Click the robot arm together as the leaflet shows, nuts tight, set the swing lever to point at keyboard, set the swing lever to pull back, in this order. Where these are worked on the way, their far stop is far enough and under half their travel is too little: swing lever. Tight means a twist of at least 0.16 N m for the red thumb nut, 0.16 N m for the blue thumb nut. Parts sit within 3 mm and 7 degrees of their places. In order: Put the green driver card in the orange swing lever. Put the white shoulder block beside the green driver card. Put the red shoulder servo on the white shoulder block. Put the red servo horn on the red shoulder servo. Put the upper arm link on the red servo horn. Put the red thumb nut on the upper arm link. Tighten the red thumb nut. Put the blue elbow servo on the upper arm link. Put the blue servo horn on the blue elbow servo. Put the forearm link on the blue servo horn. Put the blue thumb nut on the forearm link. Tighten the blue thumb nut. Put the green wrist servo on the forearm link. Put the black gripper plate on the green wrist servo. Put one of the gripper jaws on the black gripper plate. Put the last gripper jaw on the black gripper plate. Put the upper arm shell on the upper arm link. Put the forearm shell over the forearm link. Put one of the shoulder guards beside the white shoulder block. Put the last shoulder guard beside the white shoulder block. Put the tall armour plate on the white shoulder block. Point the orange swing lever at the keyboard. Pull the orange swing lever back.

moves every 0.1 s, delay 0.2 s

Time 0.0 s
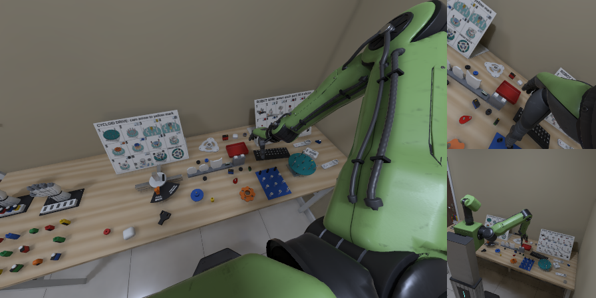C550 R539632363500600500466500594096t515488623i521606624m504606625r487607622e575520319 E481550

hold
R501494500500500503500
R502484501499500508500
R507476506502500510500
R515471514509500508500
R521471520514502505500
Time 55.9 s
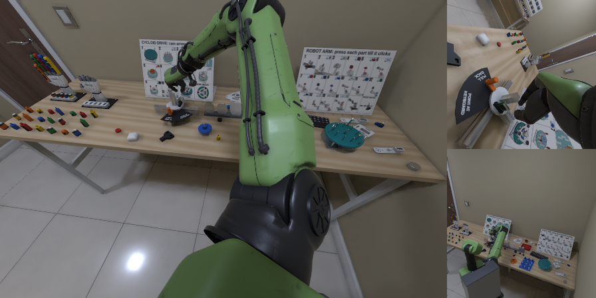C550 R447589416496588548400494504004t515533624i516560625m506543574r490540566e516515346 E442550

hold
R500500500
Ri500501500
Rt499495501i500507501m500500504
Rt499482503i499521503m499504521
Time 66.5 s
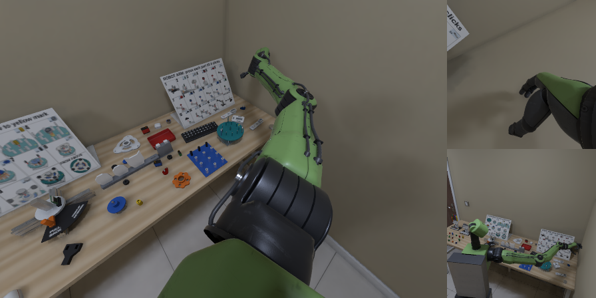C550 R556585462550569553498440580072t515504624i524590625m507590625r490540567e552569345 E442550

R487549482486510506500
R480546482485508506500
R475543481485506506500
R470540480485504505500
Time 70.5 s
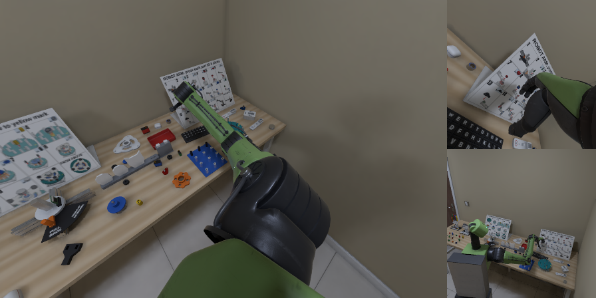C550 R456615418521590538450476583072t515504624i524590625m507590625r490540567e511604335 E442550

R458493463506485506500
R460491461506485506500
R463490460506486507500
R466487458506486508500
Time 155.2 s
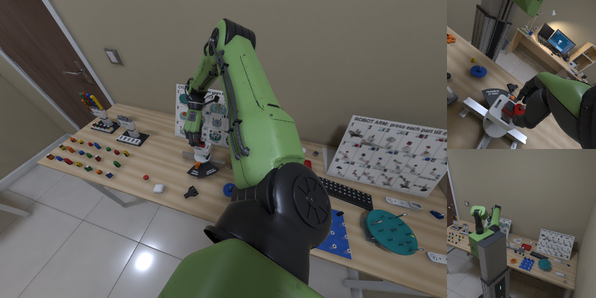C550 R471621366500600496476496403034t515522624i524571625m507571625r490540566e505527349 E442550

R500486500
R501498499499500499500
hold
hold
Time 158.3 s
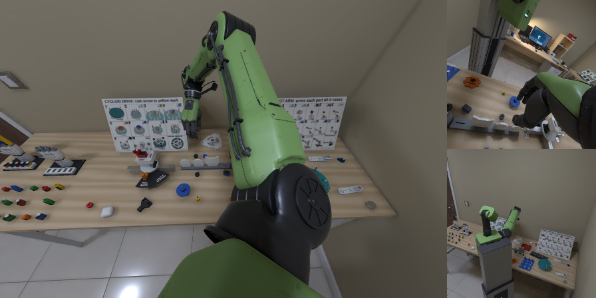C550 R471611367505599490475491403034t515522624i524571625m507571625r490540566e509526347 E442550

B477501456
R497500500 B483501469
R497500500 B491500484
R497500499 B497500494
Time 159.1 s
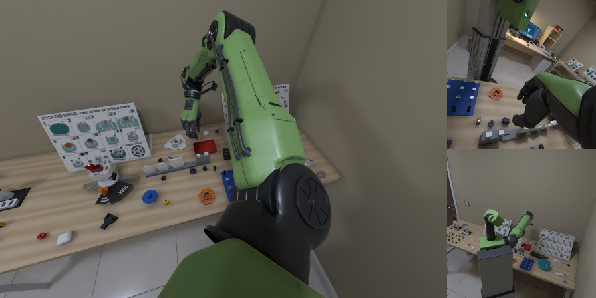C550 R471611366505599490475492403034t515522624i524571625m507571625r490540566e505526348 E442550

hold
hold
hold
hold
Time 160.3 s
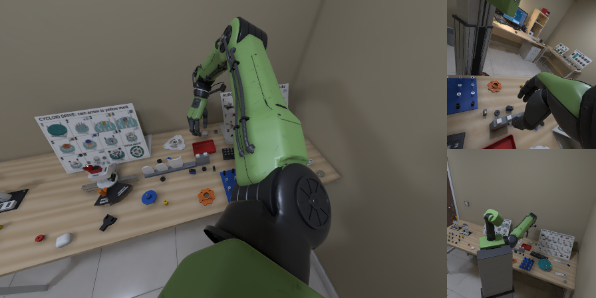C550 R477615376504600494450497414044t515517624i524576625m507576625r490540566e515530351 E442550

R518509522502520499500
R519510521502520499500
R520510520502519500500
R521510519502519500500
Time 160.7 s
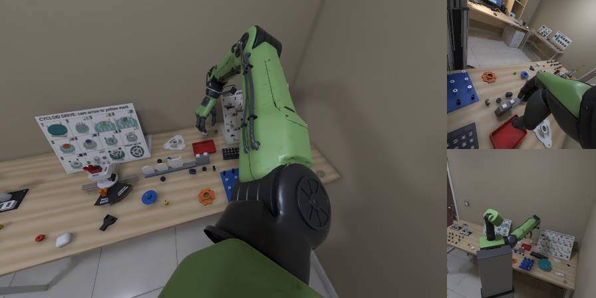C550 R485619386504600497427500431044t515517624i524576625m507576625r490540566e524534352 E442550

R521510519501519499500
R522511518501520499500
R523511517500520500500
R525511516500519500500
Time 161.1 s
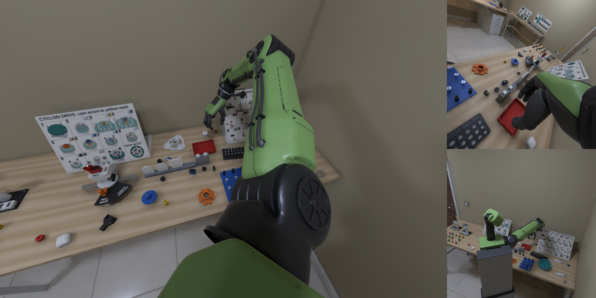C550 R493623394504600497411502454044t515517624i524576625m507576625r490540566e533539352 E442550

R526511516500519500500
R526512515500519500500
R526513514500519500500
R527513513500519500500
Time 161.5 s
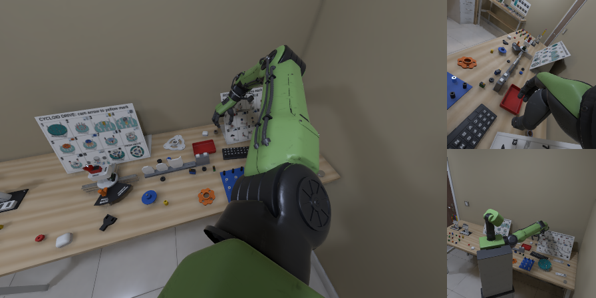C550 R504628400503600496402502481044t515517624i524576625m507576625r490540566e541544350 E442550

R528513512499520500500
R529513511499520500500
R530513510499519500500
R530513508499519501500
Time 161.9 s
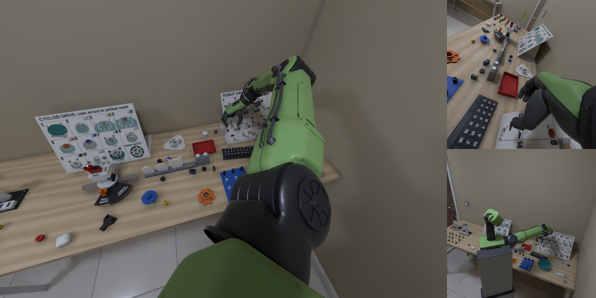C550 R516633405501600494400502510044t515517624i524576625m507576625r490540566e549549348 E442550

R531514507499520501500
R532515506499520501500
R532515505498519500500
R532515504498519501500
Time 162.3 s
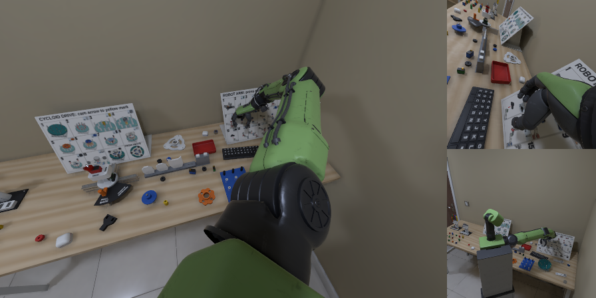C550 R528639409498600492407501537044t515517624i524576625m507576625r490540566e556554345 E442550

R533515503498519501500
R534516502499520501500
R534516500499519501500
R534517498498519501500
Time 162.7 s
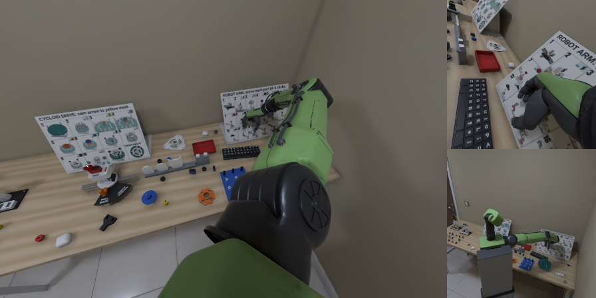C550 R542645410494599491421501561044t515517624i524576625m507576625r490540566e563560341 E442550

R534517497498519501500
R535517495498519501500
R536517494499519501500
R535517493499519502500
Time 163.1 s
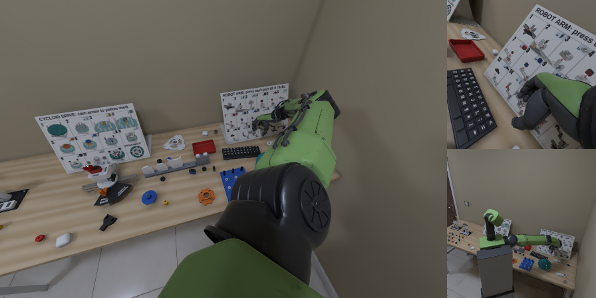C550 R556653409489599490441501581044t515517624i524576625m507576625r490540566e568566337 E442550

R533517492499518502500
R527514492499515501500
R520510493499511500500
R511505496499507500500
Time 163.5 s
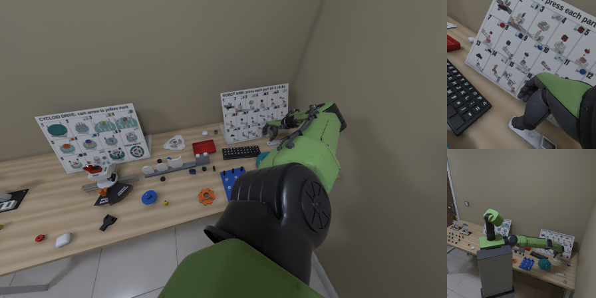C550 R570660406484598492464502593044t515517624i524576625m507576625r490540566e573571332 E442550

R504502499
hold
hold
R499504500501499497500
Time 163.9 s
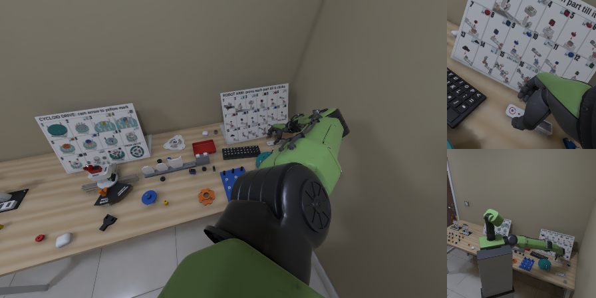C550 R574662405483598492472503596044t515517624i524576625m507576625r490540566e574572330 E442550

R499509500502499494500
R498512499503500492500
R498513499504501492500
R498512499504501491500
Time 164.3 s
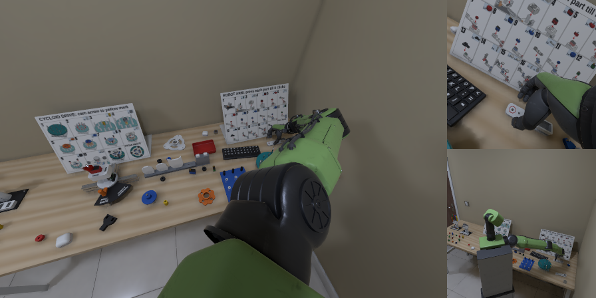C550 R574664405488599494472502596044t515517624i524576625m507576625r490540566e574571331 E442550

R499512499504501492500
R499507500503500495500
hold
hold
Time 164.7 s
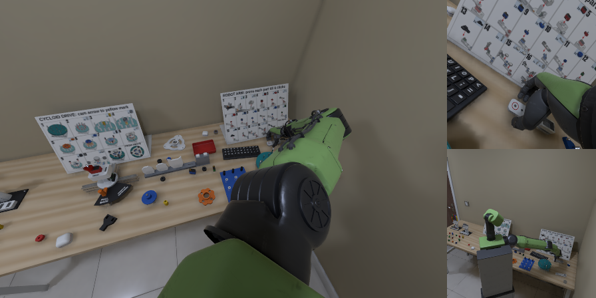C550 R574669405500600500473500596044t515517624i524576625m507576625r490540566e575572330 E442550

hold
Rt500506500i500495500m500495500
hold
Ri500495500m500495500
Rt500505500i500495500m500495500
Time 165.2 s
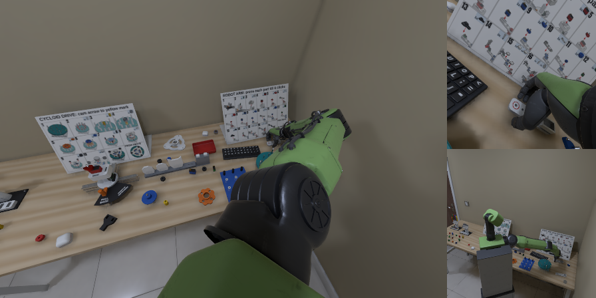C550 R574669405500600501473500596039t515519624i524572625m507573625r490540566e575572330 E442550

Rt500505500i500495500m500495500
Rt500505500i500495500m500495500
Rt500506500i500495500m500495500
Rt500506500i500495500m500495500
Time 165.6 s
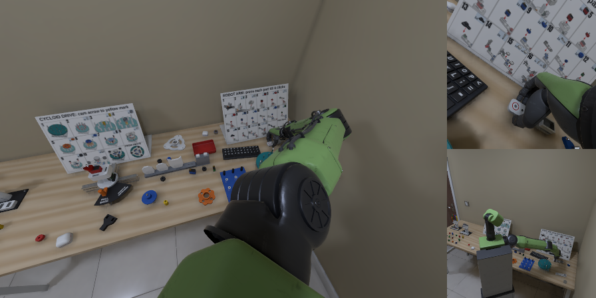C550 R574669405500600500473500596030t515522625i524567625m507567625r490540566e575572330 E442550

Rt500502500i500494500m500499500
Rt500507498i499498499m499498499
Rt501512497i499497498m499496498r500500498
Rt501516496i499496498m500495497r500500497
Rm500495498r500500497
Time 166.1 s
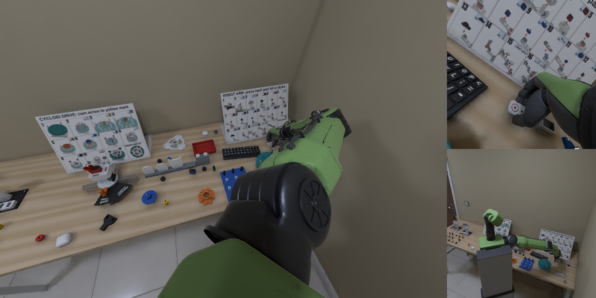C550 R574669405501600500473500596027t515522625i524564626m506564626r490540566e575572330 E442550

Rt501513497i499494498r500500497
Rr500500497
Rm500494498r500500497
hold
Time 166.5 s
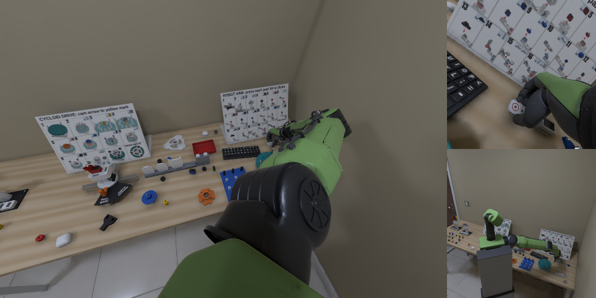C550 R574669405501600500473500596026t515524624i524564625m506565625r490540562e575572330 E442550

R500496501498500503500r500501497
R501487501495499509500
R503477503494499514500
R503470503494499517500r500501498
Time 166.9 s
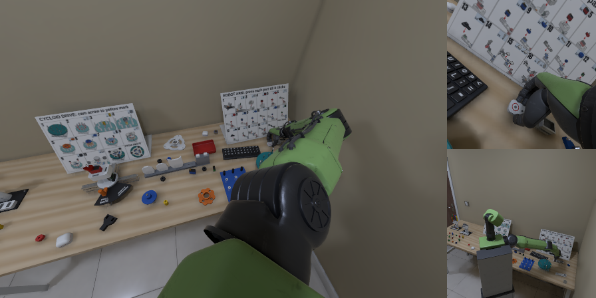C550 R574668405498600498473501596026t515524624i523564625m507564625r490541558e574571330 E442550

R502463503494498518500
R502456502494498517500
R499451503494497515500
R494449502495495514500
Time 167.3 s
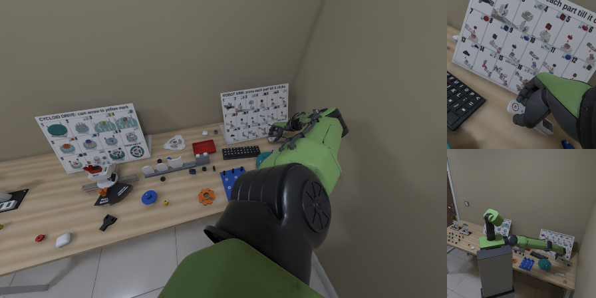C550 R574655406474596489470502595025t515524624i523564625m507564625r490542556e573572332 E442550

R484455502498490510500
R472466505501485504500
R464475508503482500500
R461480508504481498500
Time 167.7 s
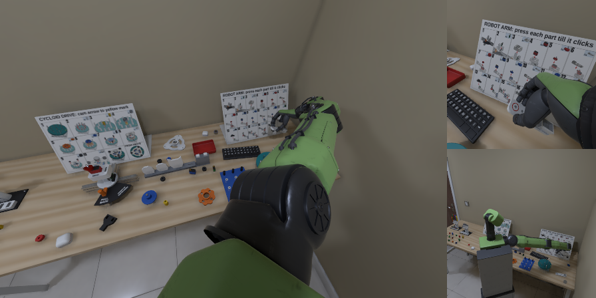C550 R570635407460590481460502592025t515524624i523564625m507564625r490542556e569568336 E442550

R461483506505481498500
R461483504505481498500
R463484503505481498500
R463484502505481498500
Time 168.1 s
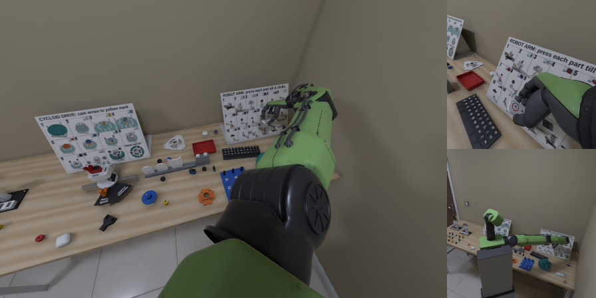C550 R554627410469592477437498577025t515524624i523564625m507564625r490542556e563561341 E442550

R463485500504481499500
R463485498504481499500e485485509
R463485497505481499500e485483508
R464485495505481499500
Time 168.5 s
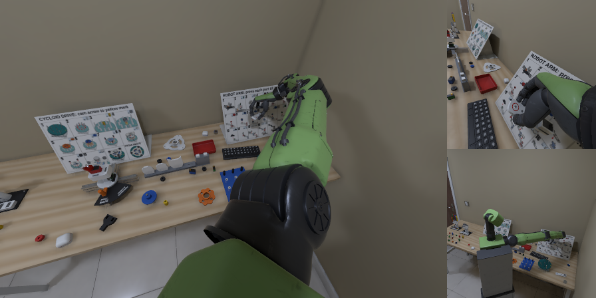C550 R539620411478594476418495557025t515524624i523564625m507564625r490542556e557554345 E442550

R465487493504481499500
R465488492504481499500
R465488491504481499500
R466489490503481499500
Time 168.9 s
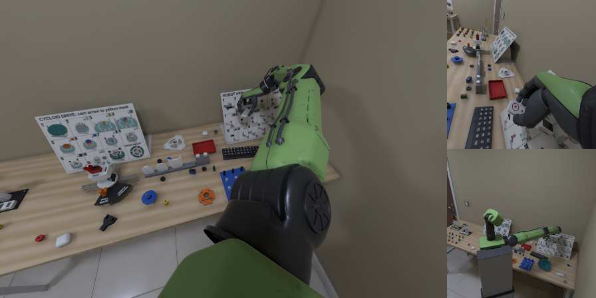C550 R524615409486596477405494532025t515524624i523564625m507564625r490542556e551548348 E442550

R467489488503481499500
R467489486503481499500
R468490485503481500500
R469491485503481500500
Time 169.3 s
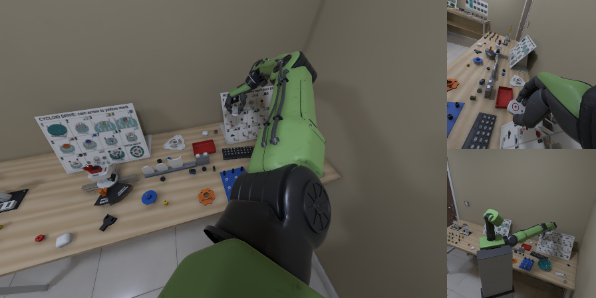C550 R511611404494598479400495504025t515524624i523564625m507564625r490542556e543542350 E442550

R470492483503480500500
R471492482502480500500
R472492480502481500500
R473493480501481500500
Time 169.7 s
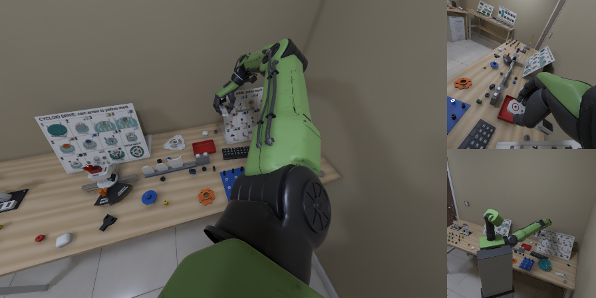C550 R498608398500598482403496475025t515524624i523564625m507564625r490542556e535536351 E442550

R474494478501480500500
R475495478500480500500t500513497i500495499m499494498r500501500
R476493477500481501500
R478495475500481501500
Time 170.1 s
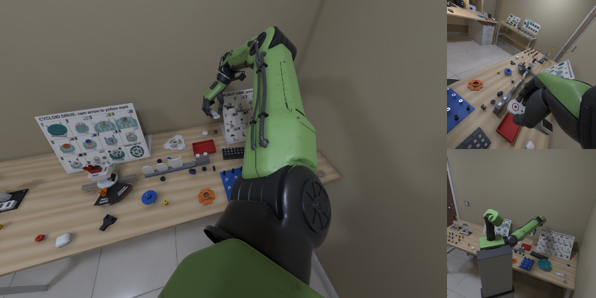C550 R487604390505599485414496449025t515524624i523564625m507564625r490542556e526531351 E442550

R479495475500481501500
R480496474499480500500
R481497474499481500500
R483497473498481500500
